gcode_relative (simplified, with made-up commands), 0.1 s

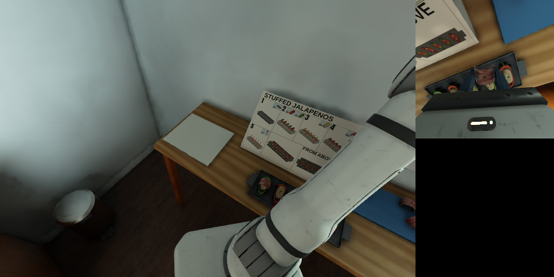R 235 -378 913, 0 0 -100, -88 -47 0, 43. Base. Head -9 48. Camera 1 138 1568, 65 -11 -75, -16 -99 0

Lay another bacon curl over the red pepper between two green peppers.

G91 G1 X8.4 Y24.8 Z-0.3 A-0.2 B0.1 C2.9 S38.9
